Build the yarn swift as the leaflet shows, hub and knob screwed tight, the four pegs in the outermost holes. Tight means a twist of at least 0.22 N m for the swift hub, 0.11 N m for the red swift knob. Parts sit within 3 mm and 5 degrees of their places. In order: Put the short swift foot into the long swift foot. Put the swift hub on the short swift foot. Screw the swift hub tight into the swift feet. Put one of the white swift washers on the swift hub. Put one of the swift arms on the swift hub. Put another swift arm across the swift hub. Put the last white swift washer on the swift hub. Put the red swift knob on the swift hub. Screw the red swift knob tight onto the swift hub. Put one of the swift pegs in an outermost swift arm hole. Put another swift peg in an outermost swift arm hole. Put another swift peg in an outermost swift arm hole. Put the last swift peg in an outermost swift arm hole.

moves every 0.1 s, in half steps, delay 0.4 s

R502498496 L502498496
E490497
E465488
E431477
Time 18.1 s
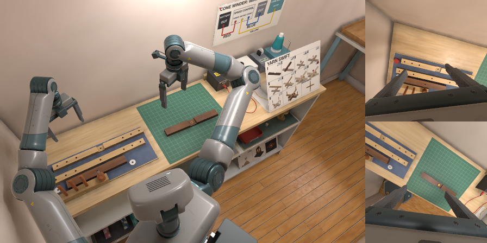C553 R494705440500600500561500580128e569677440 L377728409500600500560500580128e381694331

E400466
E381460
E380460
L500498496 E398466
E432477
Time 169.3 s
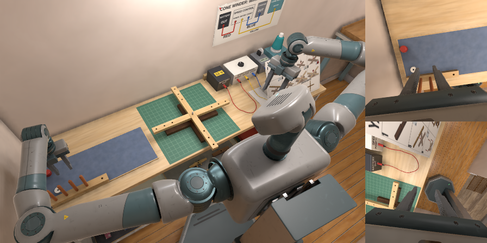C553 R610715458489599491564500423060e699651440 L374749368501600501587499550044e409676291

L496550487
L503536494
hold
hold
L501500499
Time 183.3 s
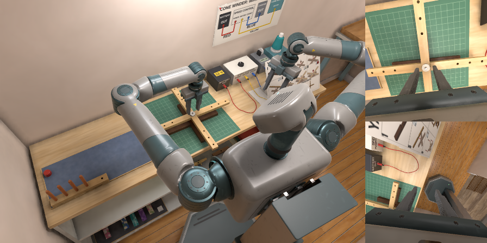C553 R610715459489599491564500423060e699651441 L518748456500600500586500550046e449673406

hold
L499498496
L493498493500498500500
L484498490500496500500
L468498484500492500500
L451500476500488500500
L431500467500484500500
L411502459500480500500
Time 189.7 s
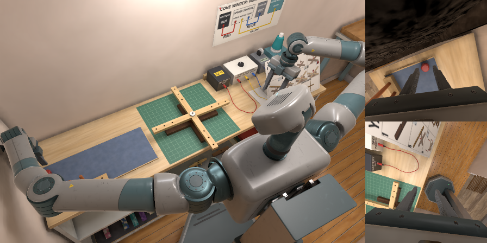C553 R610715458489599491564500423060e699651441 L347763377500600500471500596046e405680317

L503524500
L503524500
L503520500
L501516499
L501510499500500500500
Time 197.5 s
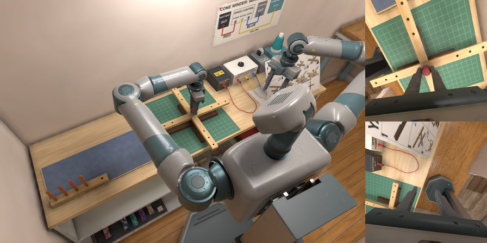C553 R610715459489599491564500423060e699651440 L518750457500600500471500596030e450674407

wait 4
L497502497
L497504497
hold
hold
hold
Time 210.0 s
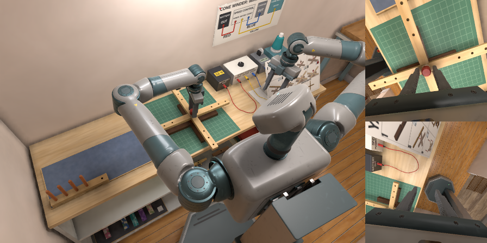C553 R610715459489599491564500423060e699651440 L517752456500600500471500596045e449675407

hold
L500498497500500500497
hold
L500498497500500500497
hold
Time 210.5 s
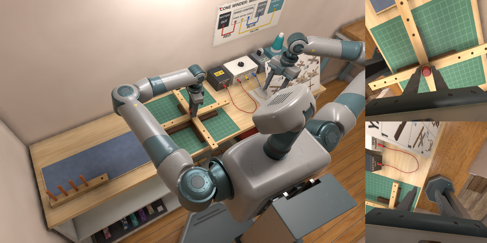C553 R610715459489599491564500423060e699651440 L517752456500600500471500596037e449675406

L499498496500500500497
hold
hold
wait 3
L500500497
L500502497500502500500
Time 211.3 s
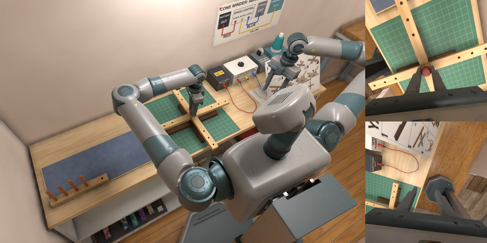C553 R610715459489599491564500423060e699651440 L517752456500600500471500596030e449675406

L500502497500520500500e501500501
L500502497500542500500
L500502497500576500500
L499502496500600500500
L499502496500618500500e503502500
L499502496500626500500
L499502496500628500500
L500502497500628500500e500502500
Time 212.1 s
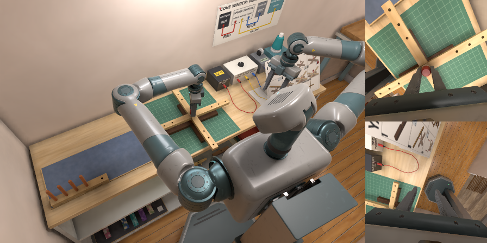C553 R610715459489599491564500423060e699651441 L517752456500600500497500600030e449674407

L499502496500628500500
L497502497500628500500
L497502497500628500500e500502500
L497502497500628500500
L499500499500628500500
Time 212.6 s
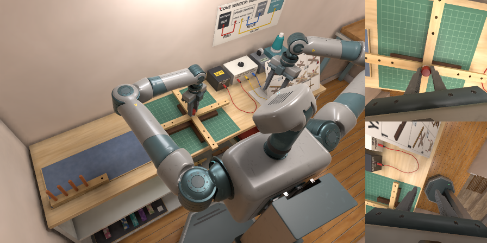C553 R610715459489599491564500423060e699651440 L517752456500600500574500567030e449674406

L499500499500628500500
Re496500501 L499502499500628500500e503500503
L499502499500628500500
L500502497500628500500
L499502496500628500500
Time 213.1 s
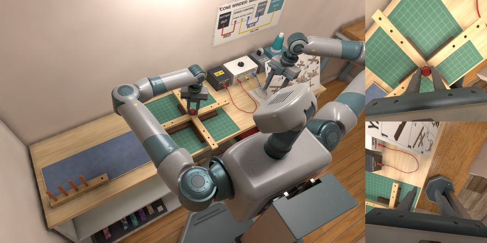C553 R610715459489599491564500423060e699650441 L517752457500600500599500483030e449674406

L497502497500628500500e500502500
L497502497500626500500
L497502497500626500500
L497502497500626500500
L499502499500628500500e500502500
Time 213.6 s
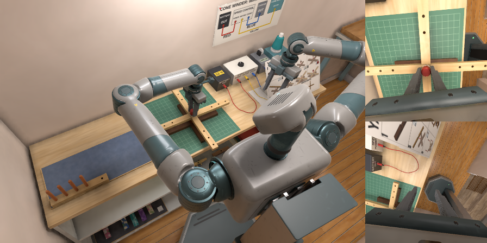C553 R610715459489599491564500423060e699651440 L517752457500600500548500412030e449674407

Re496504504 L499502499500628500500
L499502499500628500500
L499502499500626500500e500502500
L499500499500626500500
L499500499500626500500
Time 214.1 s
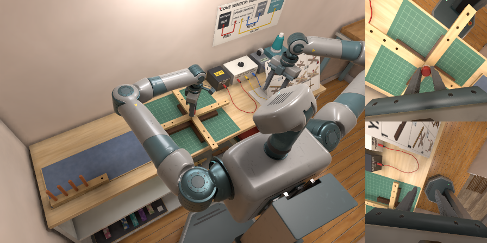C553 R610715459489599491564500423060e699650440 L518752457500600500461500408030e449675407

L499500499500628500500e500502500
L499500499500628500500
L499500499501628499500
L499500499500624500500e499500499
L499500499500606500500
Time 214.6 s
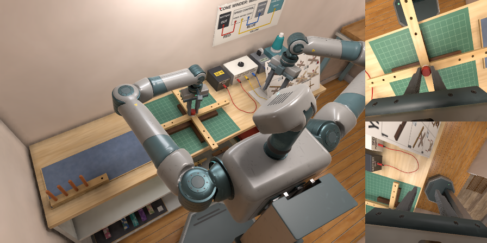C553 R610715459489599491564500423060e699651441 L518752456500600500404500473030e449674407

L500500497500584500500
L500500497500552500500
hold
hold
hold
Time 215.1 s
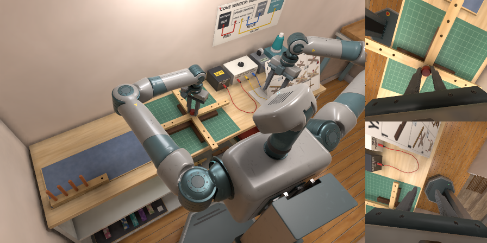C553 R610715459489599491564500423060e699651441 L517752456500600500416500555030e449674407

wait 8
L500500497500500500515
hold
hold
hold
hold
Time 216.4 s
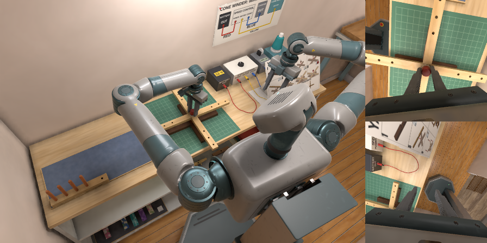C553 R610715459489599491564500423060e699651441 L517752456500600500427500568030e449674407

L499496499
L499496499501490499500
L499496499501470499500
Re499500501 L499496496500442500500e500498500
L499498496500410500500
L499498496500384500500
L500498497500370500500e500500500
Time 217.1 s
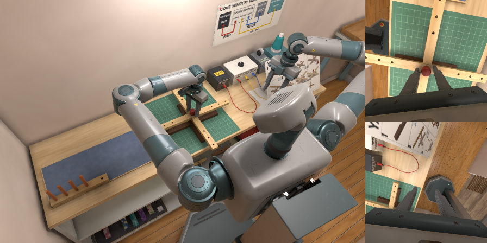C553 R610715459489599491564500423060e699651441 L518752456500600500426500567045e449674407

L499498499500366500500
L499498499500366500500
Re496498501 L499498499500366500500e503498503
L500498497500364500500
L499498496500364500500
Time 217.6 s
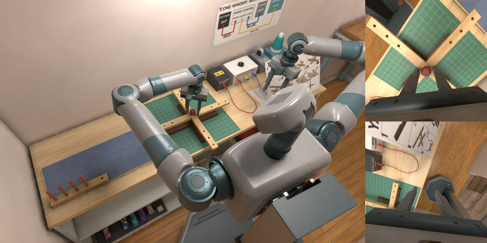C553 R610715459489599491564500423060e699651440 L518752456500600500401500512045e449674406

L499498496500364500500
L499498496500364500500e500502500
L500498497500364500500
L500498497500366500500
L500498497500366500500e503500503
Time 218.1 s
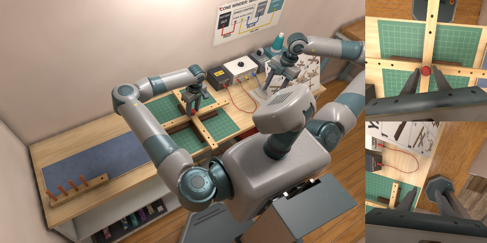C553 R610715459489599491564500423060e699650440 L517752457500600500433500426045e449674406

Re497506506 L499498499500366500500
L499498499500364500500e501498501
L499500499500364500500
Re499500501 L500498497500364500500e503498503
L499500496500364500500
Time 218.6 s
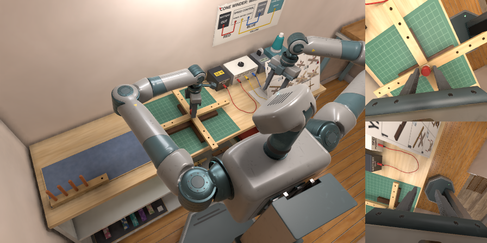C553 R610715459489599491564500423060e699650440 L517752456500600500522500403045e449674406

L499498496500364500500
L497498497500364500500e500502500
L497498497500366500500
L499498499500366500500e500500500
L500498497500366500500
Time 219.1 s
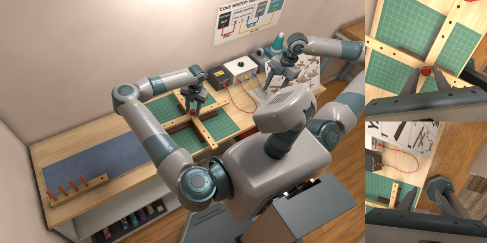C553 R610715459489599491564500423060e699651441 L517752456500600500593500463045e449674407

L500498497500364500500e500500500
L500498497500364500500
Re496498501 L500498497501364499500e501496501
L500498497501364499500
L500498497501374499500
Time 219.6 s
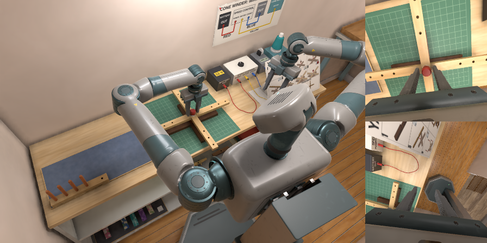C553 R610715459489599491564500423060e699651441 L517752456500600500584500554045e449674407

L500496497500394500500
L500498497500424500500
L500498497500456500500
hold
hold
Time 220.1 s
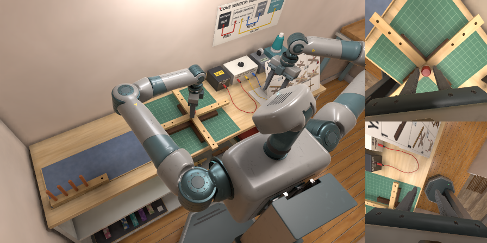C553 R610715459489599491564500423060e699651440 L517752456500600500504500600045e449674406

L497498497
hold
L497498497500500500497
L500498497
L500498497500500500497
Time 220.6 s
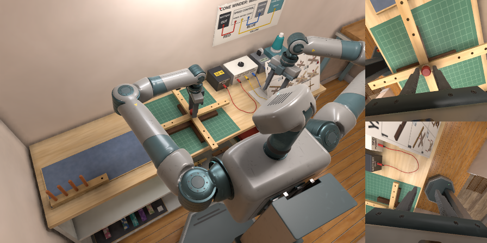C553 R610715459489599491564500423060e699651440 L517752456500600500470500595045e449674407

hold
L500498497500500500497
hold
L499498499500500500497
hold
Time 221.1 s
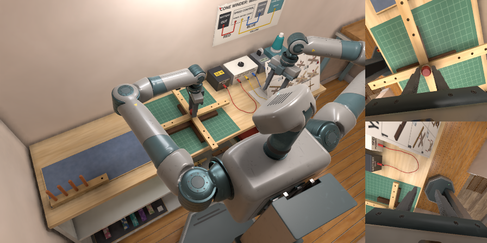C553 R610715459489599491564500423060e699651440 L517752456500600500470500595039e449674407

L497498497500500500497
L499498496
L499498496501500499497
hold
hold
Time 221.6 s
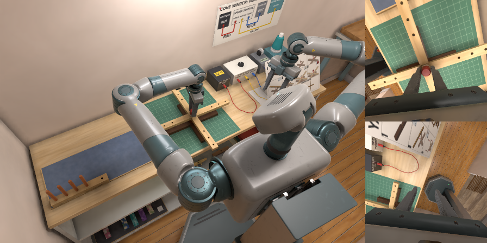C553 R610715459489599491564500423060e699651440 L517752456500600500470500595032e449674407

hold
L500502497
L500504497500504500500
L500504497500520500500
L500506497500542500500e503502503
Re497506506 L500504497500572500500
L500504497500598500500
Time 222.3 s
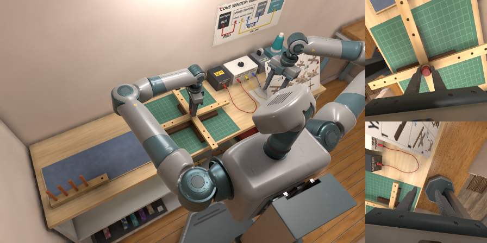C553 R610715459489599491564500423060e699651440 L517752456500600500470500595031e449674406

L500504497500614500500e501504501
L500504497500622500500
L500504497500624500500
L500504497500626500500e506502503
L500504497500624500500
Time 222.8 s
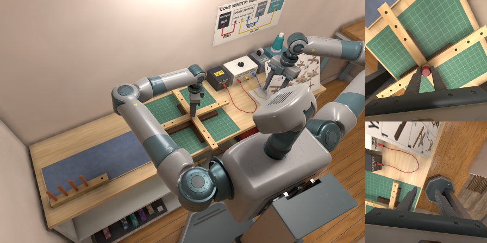C553 R610715459489599491564500423060e699651441 L517752456500600500495500600031e449674406

L500504497500624500500
L500504497500624500500
L500504497500626500500e500504500
L497504497500626500500
L497504497500624500500
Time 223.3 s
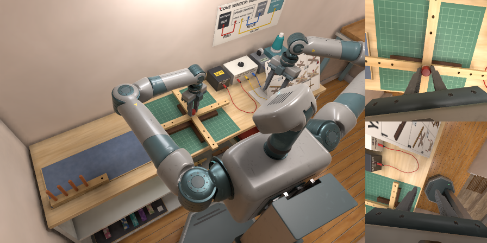C553 R610715459489599491564500423060e699651441 L517752457500600500578500563031e449674407

L497504497500624500500e500502500
L497504497500620500500
L499504496500606500500
L500504497500584500500
L500504497500552500500
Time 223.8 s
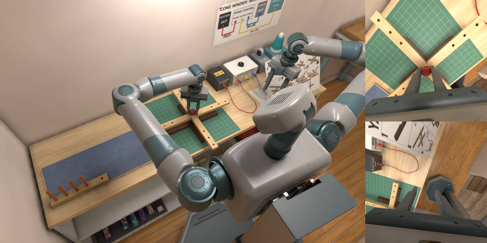C553 R610715459489599491564500423060e699651441 L517752457500600500598500481031e449674407

hold
L499504496500510500500
hold
hold
hold
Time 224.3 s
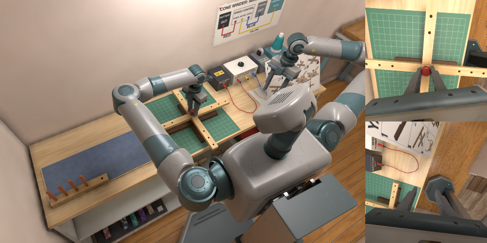C553 R610715459489599491564500423060e699651441 L517752457500600500564500423031e449674407

hold
L499504496500518500500
L499504496500540500500
L499504496500570500500e500502500
L499504496500594500500
L497504497500608500500
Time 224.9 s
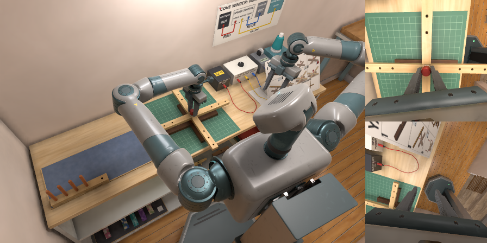C553 R610715459489599491564500423060e699651441 L517752457500600500560500420031e449674407

Re496500501 L497504497500614500500e501502501
L497504497500616500500
L497504497500618500500
L497504497500618500500
L497504497500618500500e500504500
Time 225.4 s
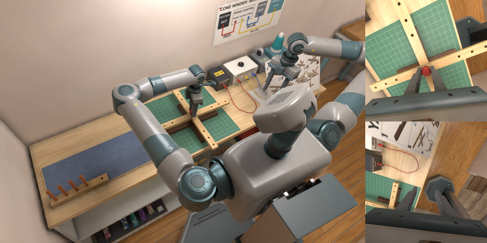C553 R610715459489599491564500423060e699651441 L517752457500600500518500402031e449674407

L497504497500618500500
L497504497500618500500
L497502497500618500500e500502500
L497502497500618500500
L497502497500618500500
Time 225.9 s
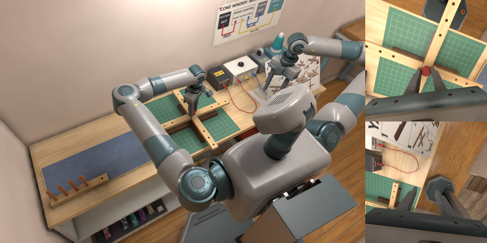C553 R610715459489599491564500423060e699651441 L518752457500600500447500415031e449674407

L499502496500618500500e501502501
L499502496500616500500
L499502496500614500500
L500502497500598500500
L500502497500578500500
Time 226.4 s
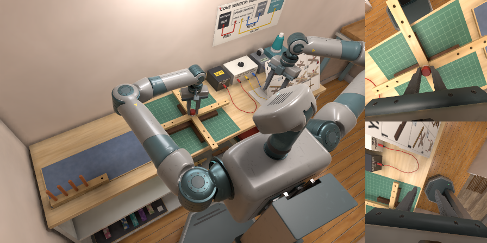C553 R610715459489599491564500423060e699651441 L517752456500600500401500490031e449674407

L500502497500548500500
L500502497500526500500
hold
hold
hold
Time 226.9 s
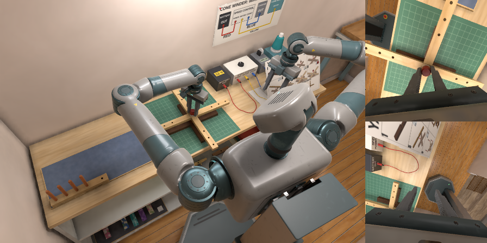C553 R610715459489599491564500423060e699650441 L517752456500600500420500559031e449674406

hold
hold
L500502497500500500514
hold
hold
hold
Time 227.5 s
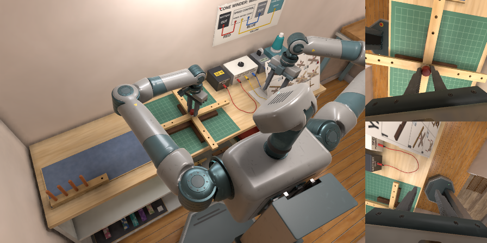C553 R610715459489599491564500423060e699650441 L517752456500600500427500568031e449674407

hold
L499496496
L497494497500488500500e503494500
L497496497500468500500
L499496499500436500500
L500496497500406500500
L500496497500382500500e500500500
L499498496500370500500
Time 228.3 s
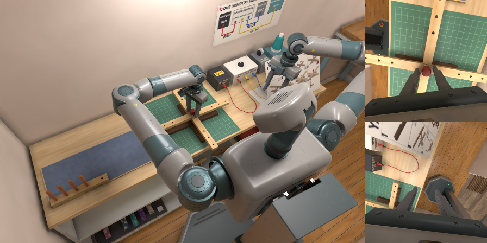C553 R610715459489599491564500423060e699651441 L518753456500600500426500568045e449674407

L499500496500366500500e500498500
L500500497500364500500
L500500497500364500500
L499498499500364500500e501502501
L499498499500366500500
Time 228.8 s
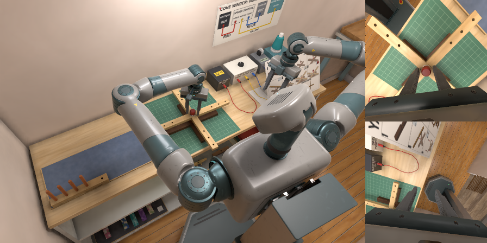C553 R610715459489599491564500423060e699651441 L517752456500600500401500510045e449674407

Re496496501 L499498499501366501500e503496503
L500500497500364500500
L500500497500364500500
L500498497500364500500e501502501
Re494506506 L500498497500364500500
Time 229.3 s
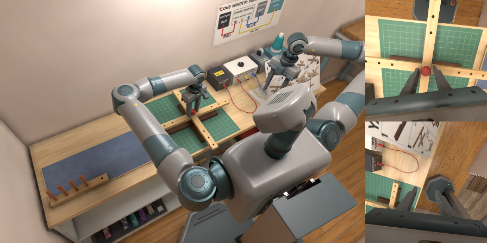C553 R610715459489599491564500423060e699650441 L517752456500600500435500424045e449674406

L499498499500364500500e503498503
L500498497500366500500
L499496499500366500500
Re496498501 L500500497500366500500e503498503
L497500497500364500500
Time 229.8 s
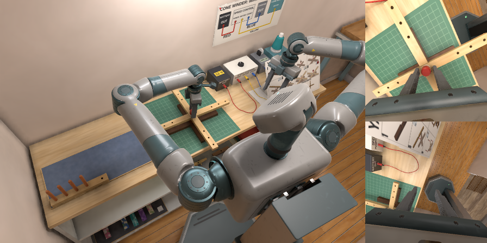C553 R610715459489599491564500423060e699650440 L517752457500600500525500403045e449674406

L497498497500364500500
L497496497500364500500
L500496497500364500500e500500500
Re496504504 L500498497500364500500
L500498497500364500500
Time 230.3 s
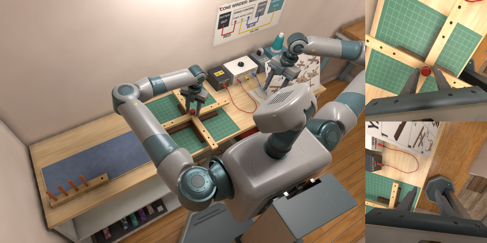C553 R610715459489599491564500423060e699650440 L517753457500600500593500464045e449673407

L500498497500366500500e500500500
L499498499501366499500
L497498497501366499500e499496499
L497500497501364499500
L499498496500376500500
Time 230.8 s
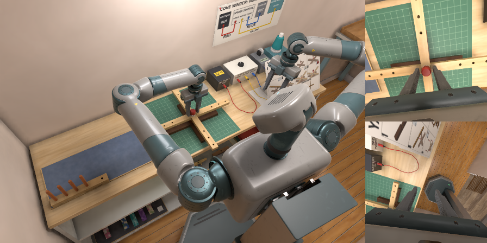C553 R610715459489599491564500423060e699651441 L517752456500600500583500556045e449674407

L499498496500396500500
L500498497500428500500
L500498497500458500500
hold
hold
